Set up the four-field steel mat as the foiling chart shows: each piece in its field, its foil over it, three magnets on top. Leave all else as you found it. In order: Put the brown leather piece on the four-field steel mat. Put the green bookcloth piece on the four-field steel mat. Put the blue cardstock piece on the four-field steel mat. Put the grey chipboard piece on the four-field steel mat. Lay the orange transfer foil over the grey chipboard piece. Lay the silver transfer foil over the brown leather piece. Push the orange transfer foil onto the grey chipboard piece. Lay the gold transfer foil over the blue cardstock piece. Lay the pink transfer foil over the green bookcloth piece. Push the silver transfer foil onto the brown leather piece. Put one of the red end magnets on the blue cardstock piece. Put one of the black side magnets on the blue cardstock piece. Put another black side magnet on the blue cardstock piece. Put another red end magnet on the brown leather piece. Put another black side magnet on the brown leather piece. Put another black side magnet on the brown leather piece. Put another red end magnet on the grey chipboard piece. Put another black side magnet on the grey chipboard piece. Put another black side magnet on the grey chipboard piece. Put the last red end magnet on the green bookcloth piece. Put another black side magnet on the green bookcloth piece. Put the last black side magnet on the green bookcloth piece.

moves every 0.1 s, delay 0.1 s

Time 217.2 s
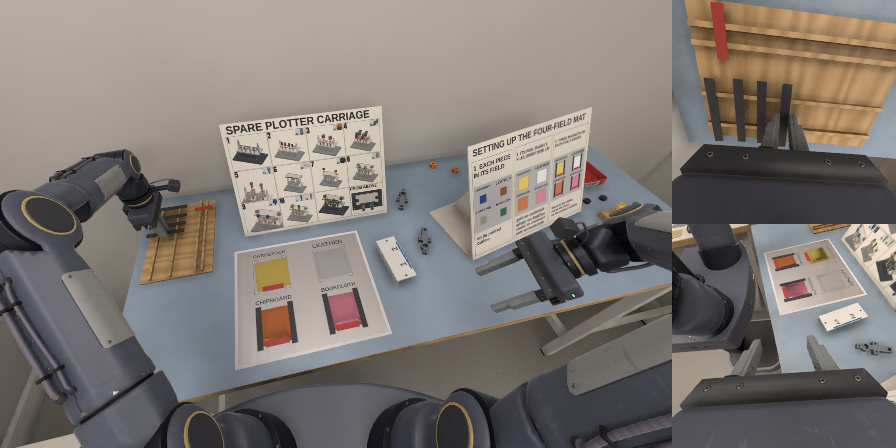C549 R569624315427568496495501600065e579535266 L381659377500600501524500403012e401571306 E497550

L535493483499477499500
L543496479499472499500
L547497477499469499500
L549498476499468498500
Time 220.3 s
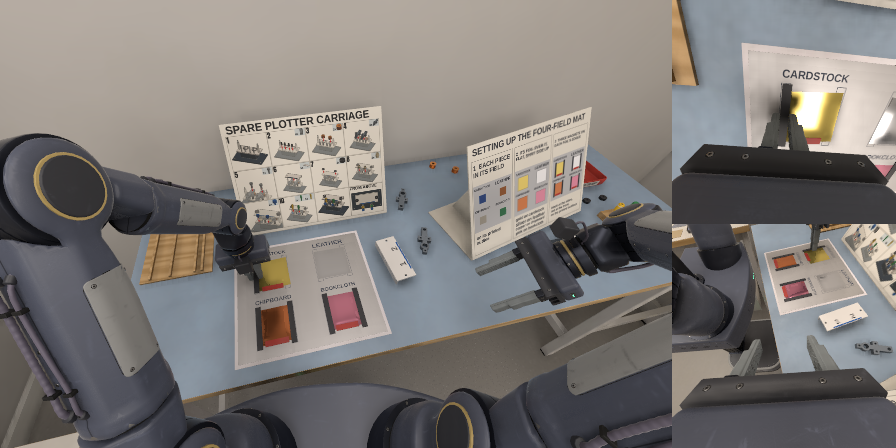C549 R569624315427568496495501600065e579535267 L449664345506600501597494522012e432545296 E497550

L500499499500500500514
L500499499500500500508
hold
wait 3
L498494500
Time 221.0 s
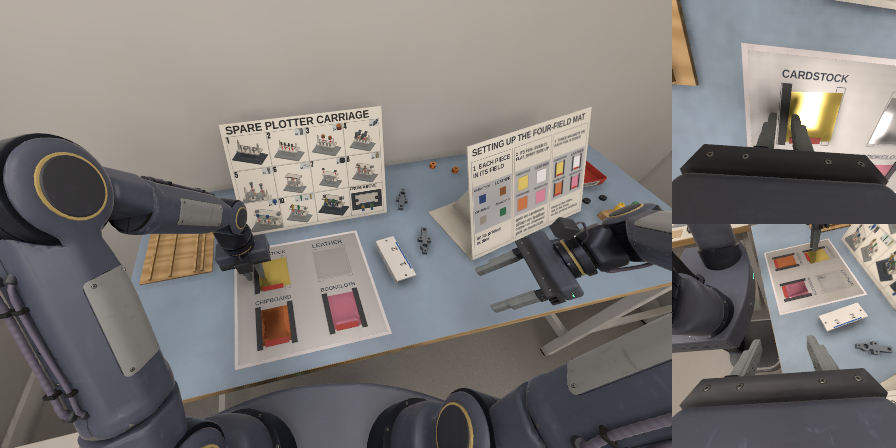C549 R569624315427568496495501600065e579535267 L449664345506600501597494522020e432544296 E497550

L496483501501502500500
L488477505501507500500
L476481512500516501500
L463488520500523501500
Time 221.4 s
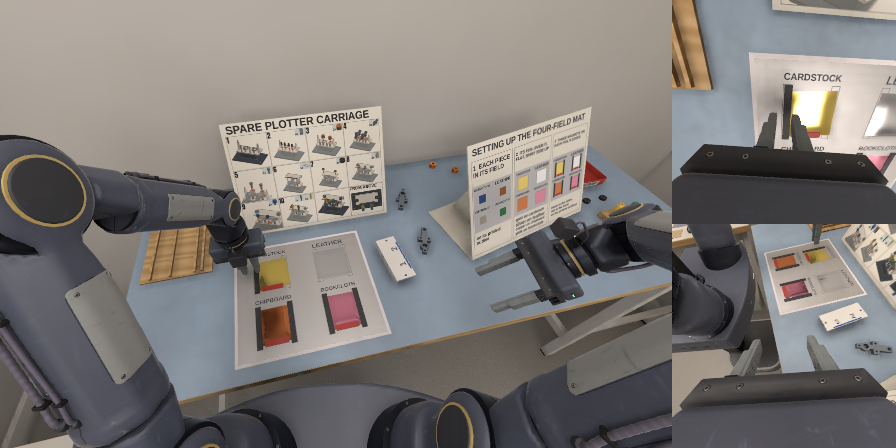C549 R569624315427568496495501600065e579535267 L444657348505600501599494511020e428543293 E497550

L456493524501528501500
L451495526501531501500
L450496527501532501500
L450496527501532502500
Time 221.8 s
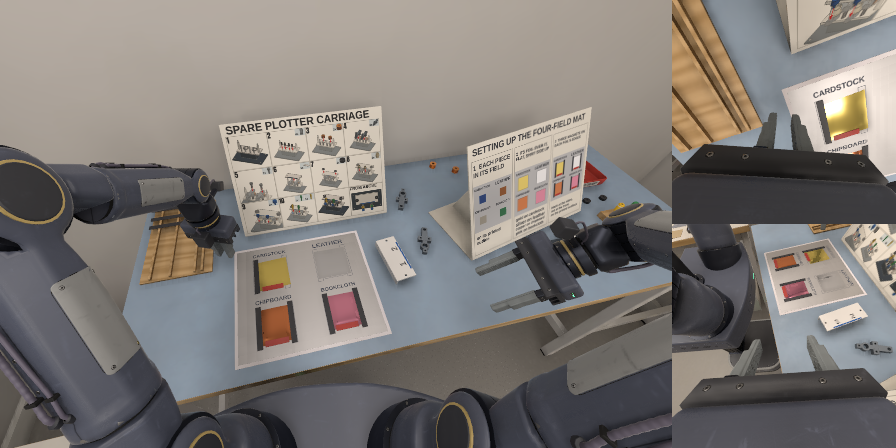C549 R569624315427568496495501600065e579535267 L427654357505600500597495474020e421547295 E497550

L451496527501532502500
L451495527501532502500
L451495527501531501500
L450495527501532501500
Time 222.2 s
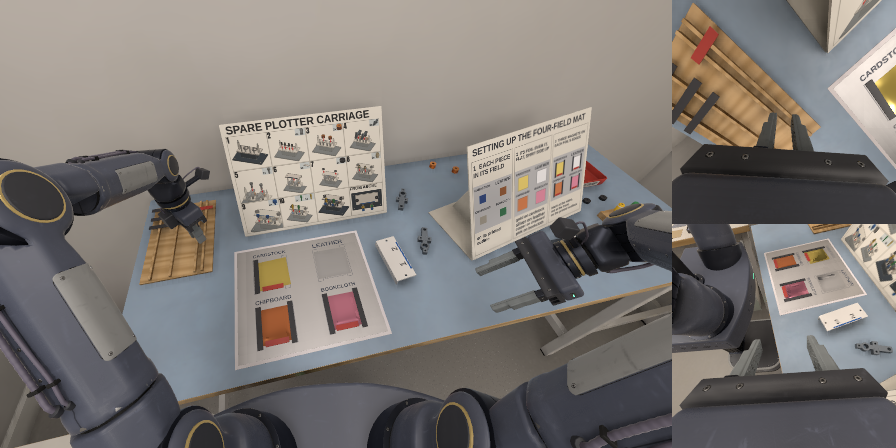C549 R569624315427568496495501600065e579535266 L405652370503600499572497431020e411557301 E497550

L450496528501533502500
L453497527502531502500
L455497525502529502500
L464502519501523501500
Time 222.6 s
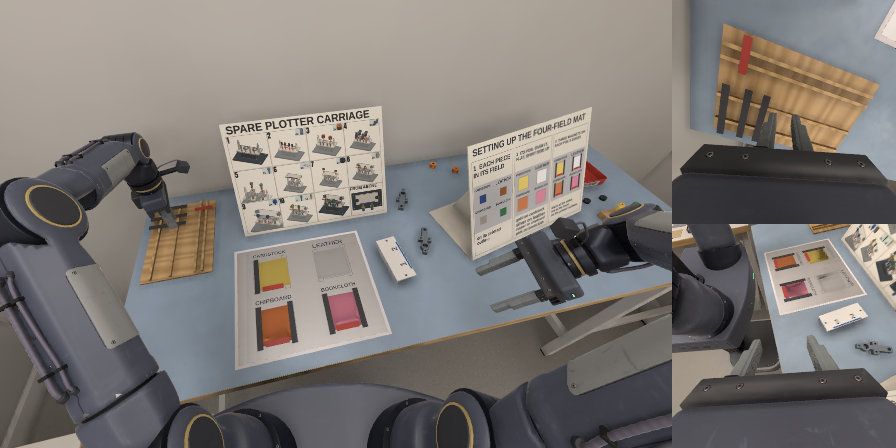C549 R569624315427568496495501600065e579535266 L387651380501600500540499408020e406567307 E497550

L479512511500514501500
L491514505501507501500
L497509502
L499502500
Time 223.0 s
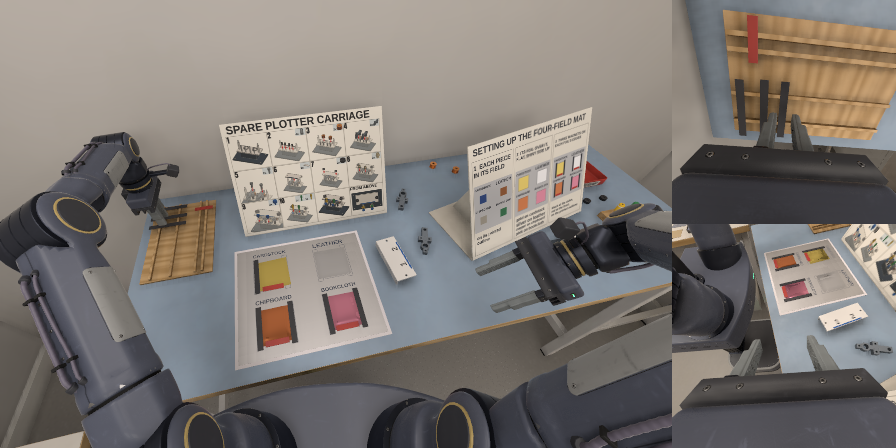C549 R569624315427568496495501600065e579535266 L379656384500600500522500402020e403578312 E497550

hold
L500499499500500500500
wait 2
L500506499
L500512499
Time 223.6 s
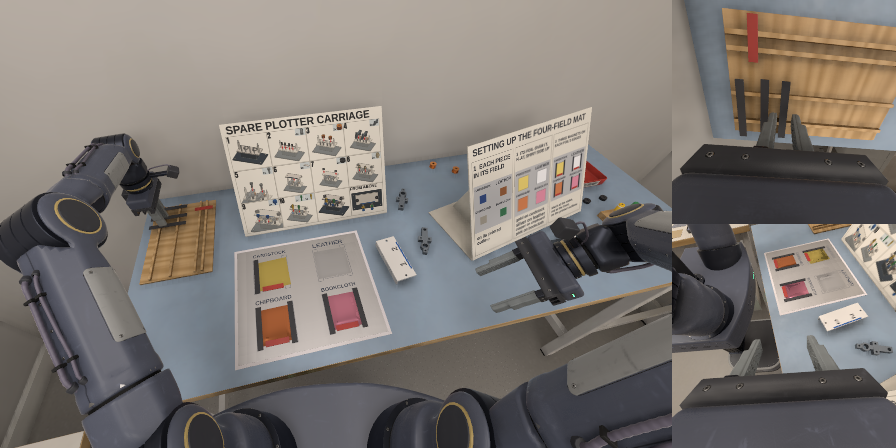C549 R569624315427568496495501600065e579535266 L379656385500600500522500402020e402579312 E497550

L499514499
L500510499
L500506499
hold
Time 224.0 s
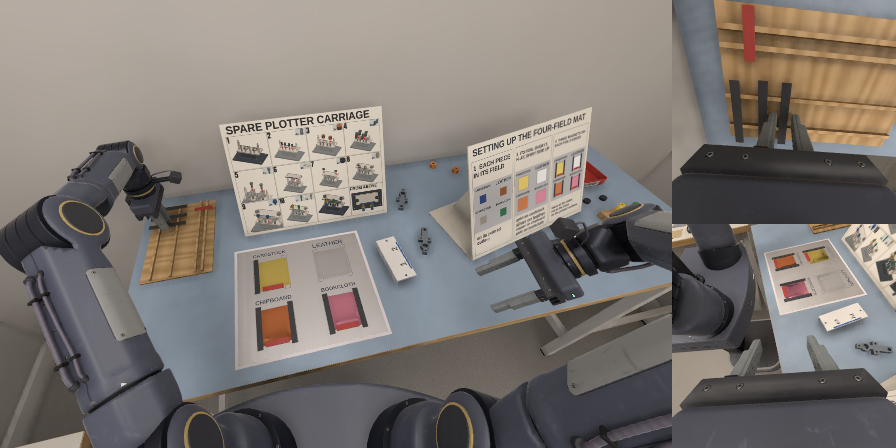C549 R569624315427568496495501600065e579535266 L379661385500600500522500402020e402581313 E497550

hold
hold
L500499499500500500489
hold
hold
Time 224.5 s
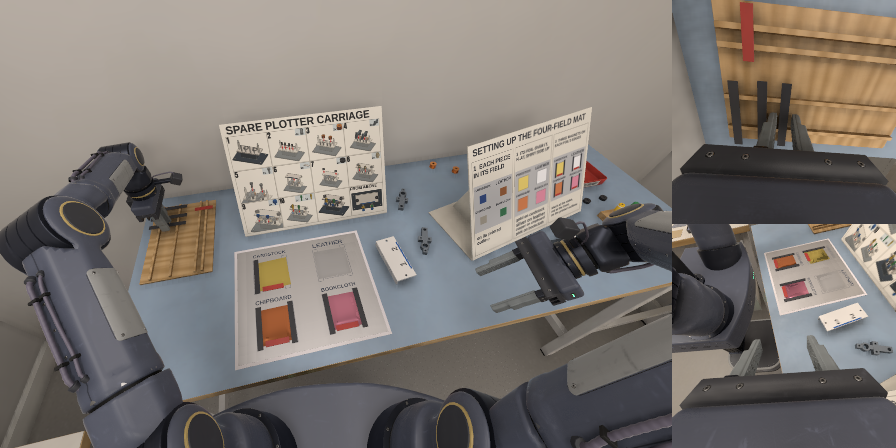C549 R569624315427568496495501600065e579535266 L379662385500600500522500402015e402581313 E497550

hold
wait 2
L502494498
L504485497500499500500
L511481493501494500500
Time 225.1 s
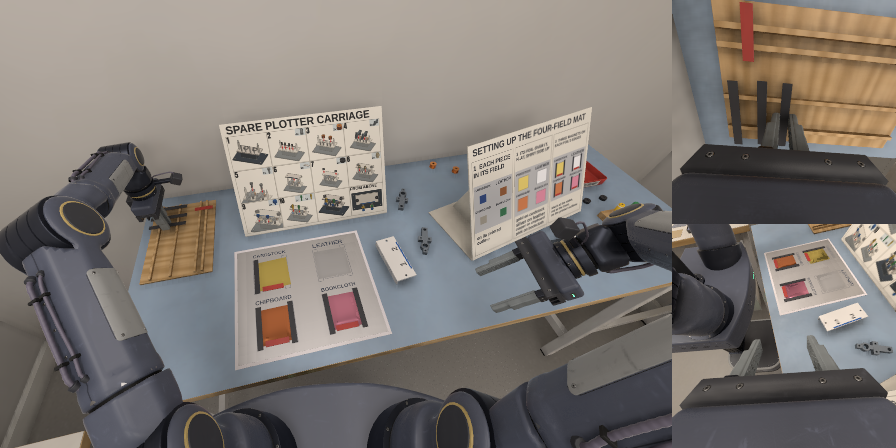C549 R569624315427568496495501600065e579535266 L379660384500600500522500402012e402579312 E497550

L522486485501488500500
L535492476500481501500
L545496469500475501500
L550498467501473501500
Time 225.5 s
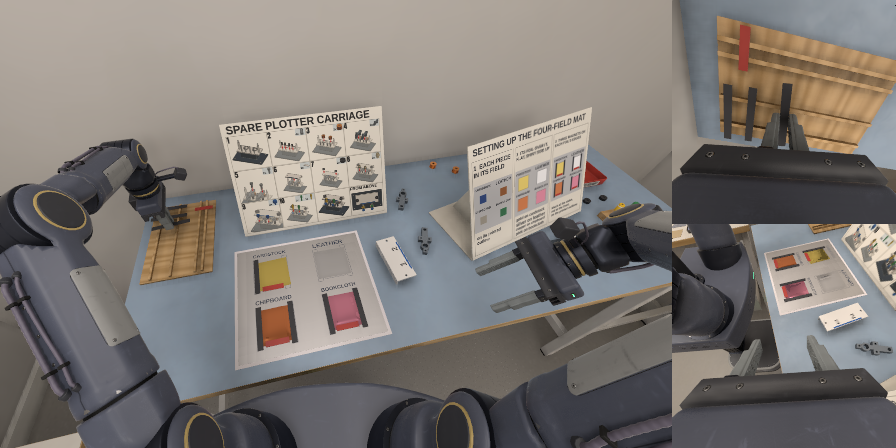C549 R569624315427568496495501600065e579535266 L390656378499600501541501409012e406565305 E497550

L552498466501472500500
L553498468500471500500
L553499471500471500500
L557499473500470501500
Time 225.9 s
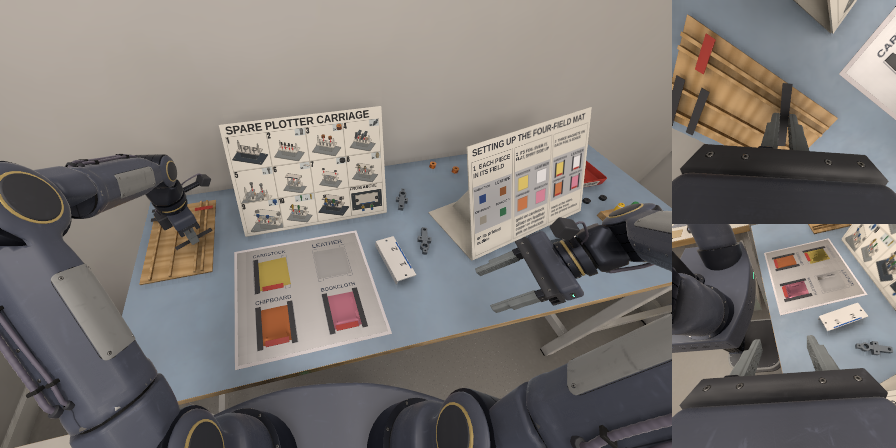C549 R569624315427568496495501600065e579535267 L411655365497600501574503433012e416552298 E497550

L557498476500471501500
L559498479500471501500
L559499483501471500500
L559499486501471500500
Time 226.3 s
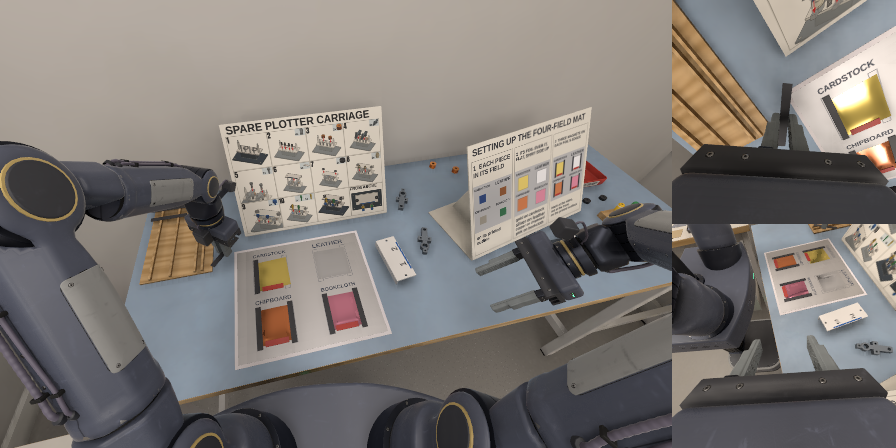C549 R569624315427568496495501600065e579535267 L434655356495600501595505468012e428545296 E497550

L560498487500471500500
L558499488500472501500
L554502489500474501500
L540507492501481500500
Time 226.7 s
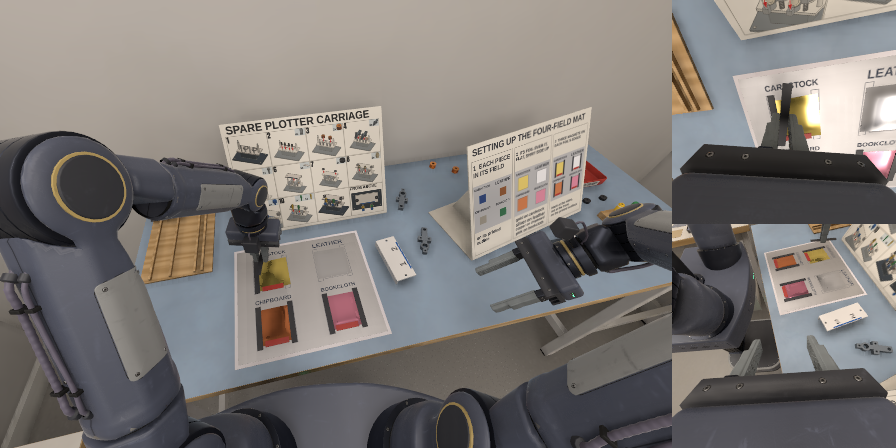C549 R569624315427568496495501600065e579535267 L456655351494600499600506503012e439543297 E497550

L521513496501489500500
L508514497
L502508499500499499500
L500502499
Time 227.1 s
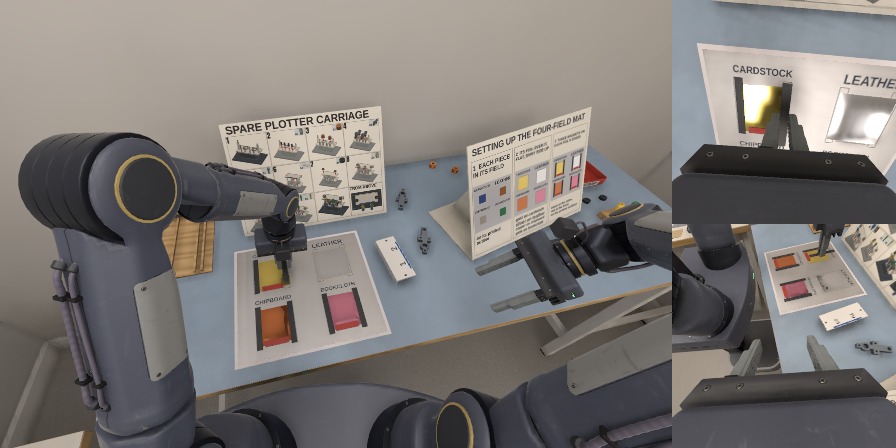C549 R569624315427568496495501600065e579535266 L467659349493600499597507522012e448545299 E497550

hold
L499500499500500500500
hold
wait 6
L499504499
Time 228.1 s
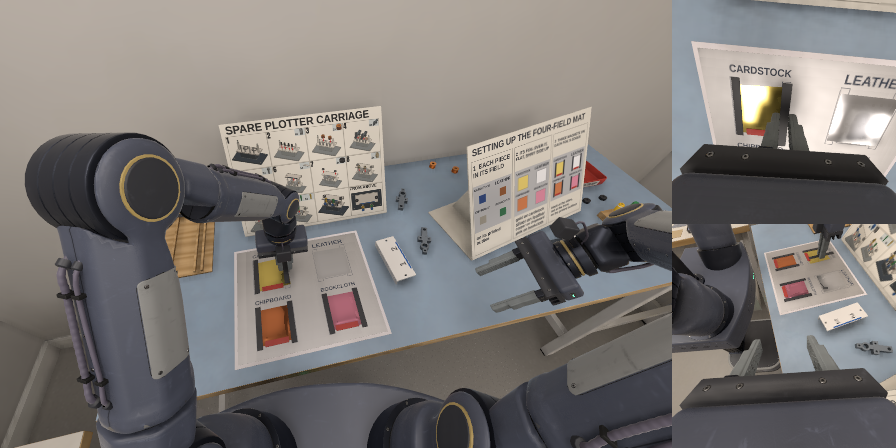C549 R569624315427568496495501600065e579535267 L467660349494600499597506522012e448545300 E497550

L499509498
L499510498
L499507498
L499503499
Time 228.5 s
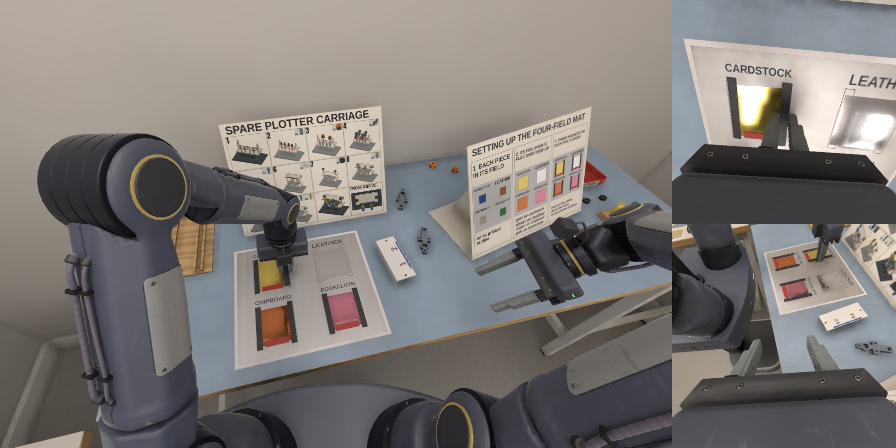C549 R569624315427568496495501600065e579535266 L467663349494600499597506522012e449547302 E497550

hold
L499500500
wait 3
L500499499500500500508
hold
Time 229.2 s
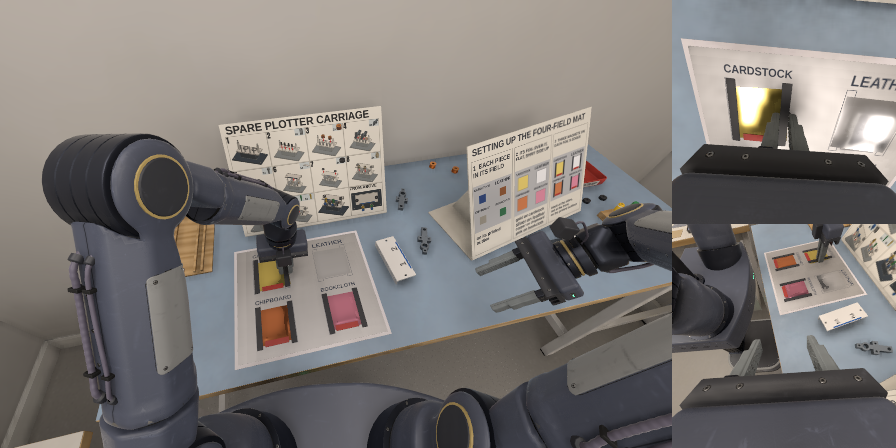C549 R569624315427568496495501600065e579535267 L467664349494600499597506522012e449547302 E497550

hold
hold
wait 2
L498494499
L496484500500501500500
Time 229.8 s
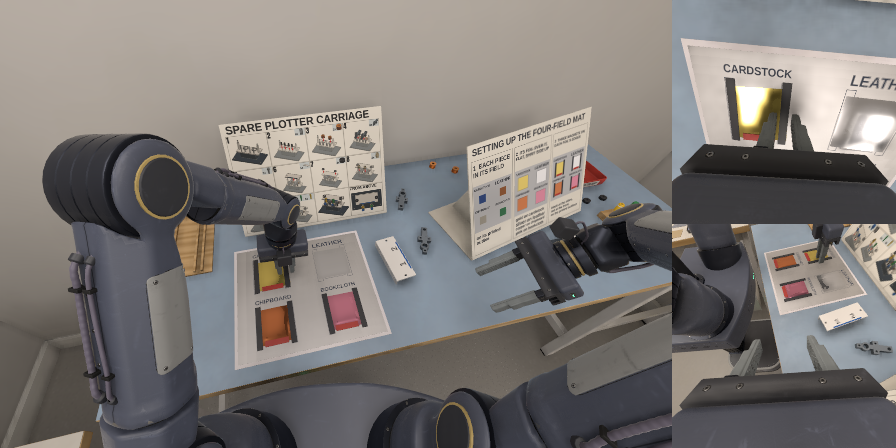C549 R569624315427568496495501600065e579535267 L467664349494600499597506522020e449547302 E497550

L488479503501506499500
L476481507502513499500
L463487512503520499500
L453492516503525498500
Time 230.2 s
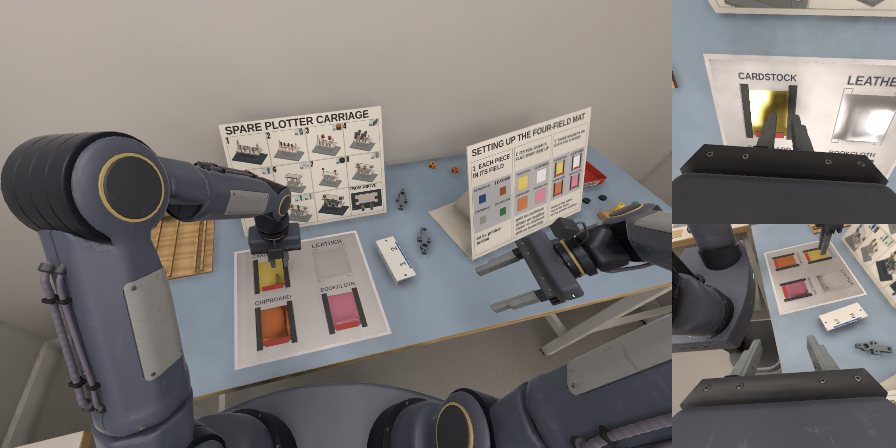C549 R569624315427568496495501600065e579535267 L462657351495600501599505513020e444544298 E497550

L447495518503528498500
L446496518504529498500
L446495519504529498500
L446495519504530498500
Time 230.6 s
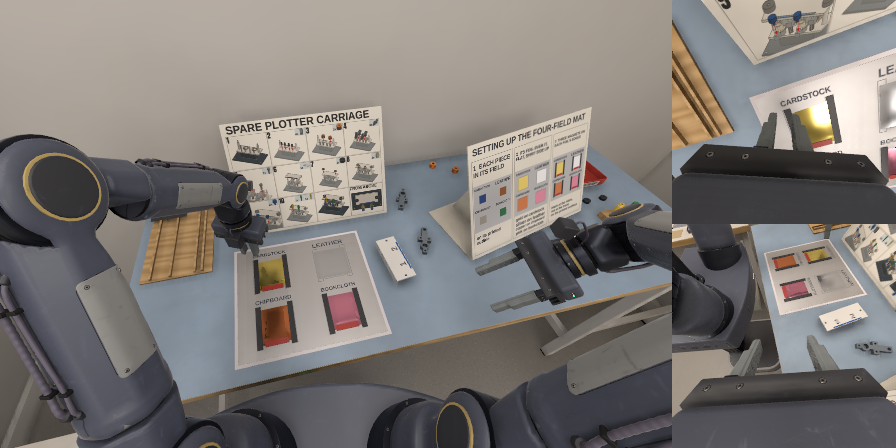C549 R569624315427568496495501600065e579535267 L440654359500600507596502471020e425546296 E497550

L447496520504530498500
L449496521504529498500
L454496526504529498500
L460495534505530498500
